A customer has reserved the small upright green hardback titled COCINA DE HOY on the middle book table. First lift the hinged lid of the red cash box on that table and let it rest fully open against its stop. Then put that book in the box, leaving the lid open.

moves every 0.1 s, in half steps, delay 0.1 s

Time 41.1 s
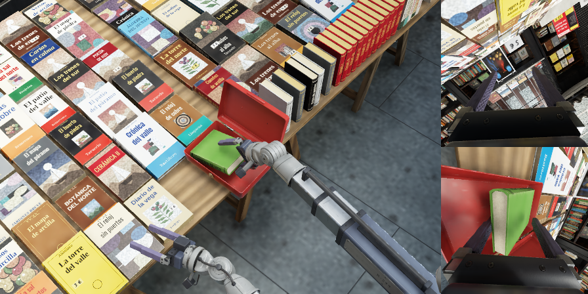C557 R497907510447571547447429547080e545863461 L437869421412509546455455423079e507863373

R501512498495500493500
R501510498494500494500
R502510497494500494500
R504508498496500495500
R504506498496500495500
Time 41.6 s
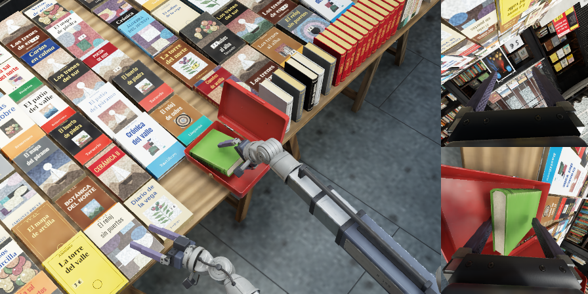C557 R497911510451576543443435550080e543863463 L437869421412509546455455423079e507863373

R505504496
R505502496
R506500494498500499500
R506500494
R506500494
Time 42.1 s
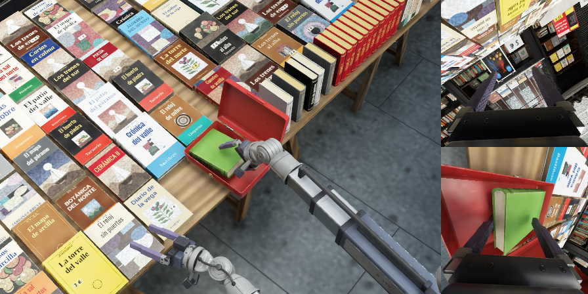C557 R498912509453578542442437552080e543863463 L437869421412509546455455423079e507863373

R506500494
R509498493
R509498493
R509498493
R507498492
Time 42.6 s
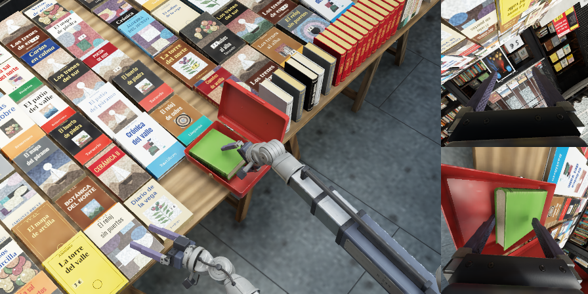C557 R500912508453578542442437552080e545863462 L437869421412509546455455423079e507863373

R507498492
R507498492
R506498494
R505498496
R504498498
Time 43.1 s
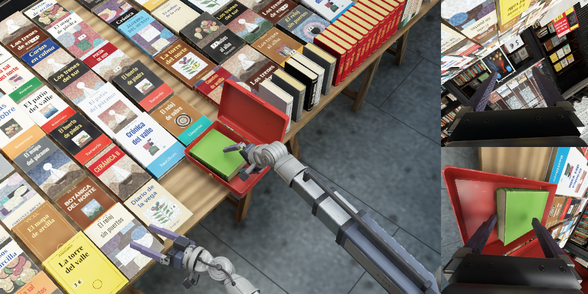C557 R501912506453578542442437552080e546863460 L437869421412509546455455423079e507863373

R504498498
R504498498
R505500496
R506500494
R507498495
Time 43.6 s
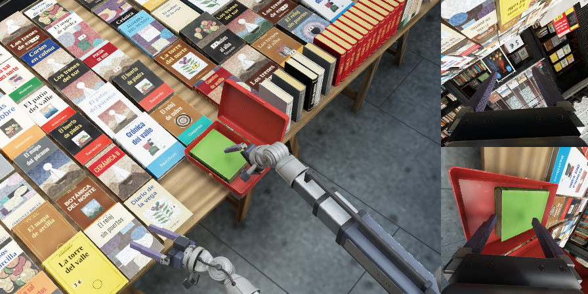C557 R502912505453578542442437552080e547863460 L437869421412509546455455423079e507863373

R505498496
hold
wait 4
R500494500 L500494500
R500486500e500486500 L500486500e500486500
R500474500e500476500 L500474500e500476500
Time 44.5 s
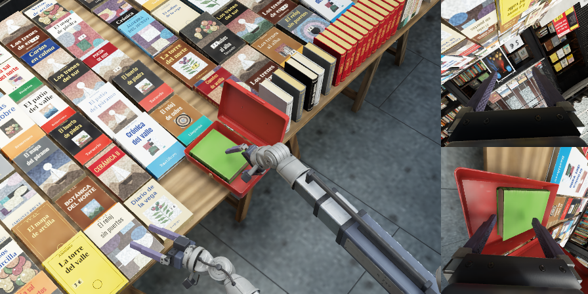C557 R503911505453578542442437552080e548862459 L437869421412509546455455423079e507862373

R501464498e498466499 L501464498e500466500
R501456498e501460498 L501456498e500460500
R501448498e502454497 L501448498e500454500
R500440500e505452496 L500440500e500452500
R500438500e505452496 L500438500e500452500
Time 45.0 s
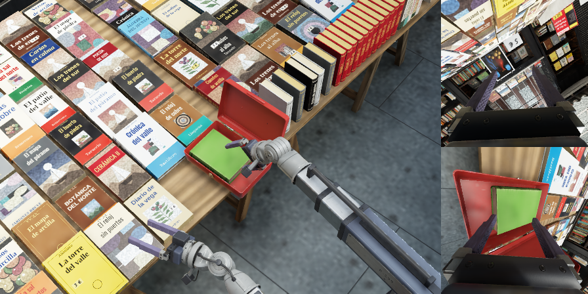C557 R503903505453578542442437552080e548854459 L437860421412509546455455423079e508854372

R500440500499500497500e502452497 L500440500e500452500
R500444500e501452498 L500446500e500452500
R500446500e500452500 L500448500e500452500
R500442500e501452498 L500446500e500452500
R500442500e501452498 L501444498e500452500
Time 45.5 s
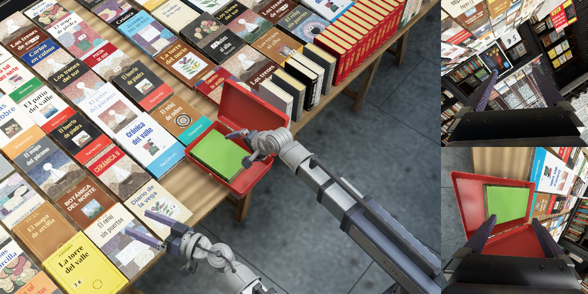C557 R503890505452577543443436551080e548842458 L437847421412508547455455423079e507842373

R500442500e501452498 L501444498e500452500
R500444500e501454498 L501446498e500454500
R501444498e501452498 L498446499e500452500
R501444498e501452498 L498448499e500452500
R500444500e500452500 L500448500e500452500
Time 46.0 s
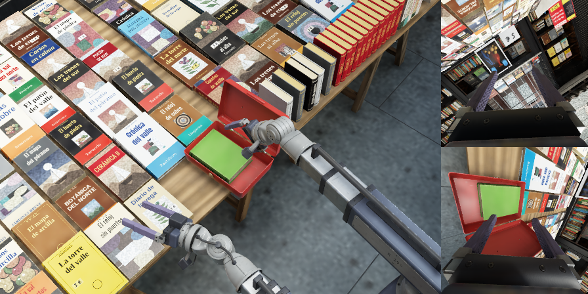C557 R503877505452577543443436551080e548829458 L437834421412508547455455423079e508829372

R500442500e501452498 L500444500e500452500
R500444500e500452500 L500444500e500452500
R501444498e501452498 L501446498e500452500
R500444500e500452500 L501448498e501452498
R500442500e501452498 L501446498e500452500
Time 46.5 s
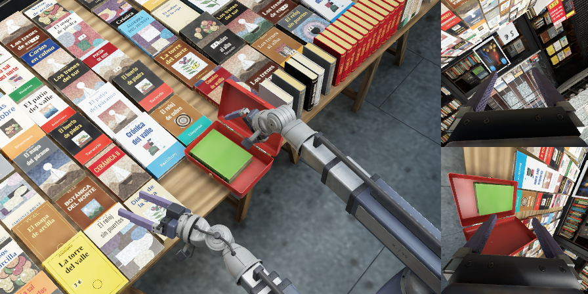C557 R503865505452577543443436551080e548817458 L437822421412508547455455423079e507817373

R500444500e500452500 L500446500e500452500
R501444498e501452498 L500444500e500452500
R501446498e500452500 L500448500e500452500
R500452500e496452502 L501454498e500452500
R500460500e494458506 L501464498e500458500
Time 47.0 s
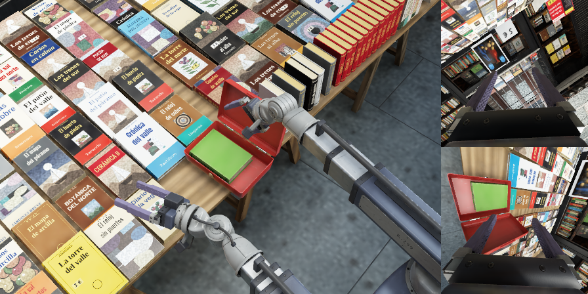C557 R503851505452577543442436551080e548802458 L437808421412508547455455423079e508802373

R498474499e496472502 L498474499e500472500
R501486498e500488500 L498488499e500488500
R500496500
hold
hold
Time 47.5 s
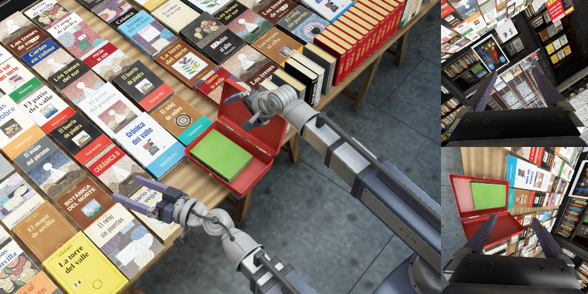C557 R503847505453578542442437552080e548798459 L436804421412510546455455423079e507798373

hold
hold
hold
hold
hold
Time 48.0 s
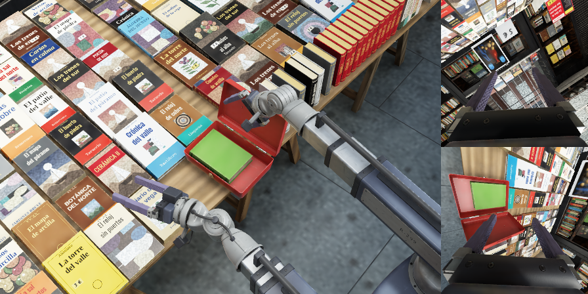C557 R503847505453578542442437552080e548798459 L437804421412509546455455423079e507798373

hold
hold
hold
hold
hold
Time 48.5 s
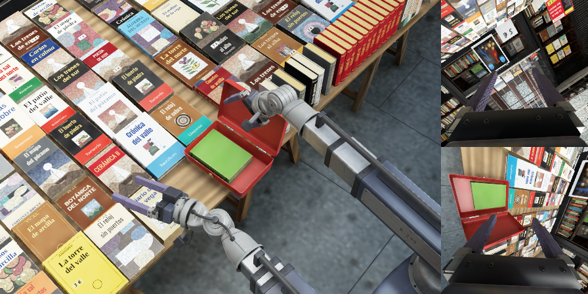C557 R503847505453578542442437552080e548798459 L437804421412509546455455423079e507798373

done
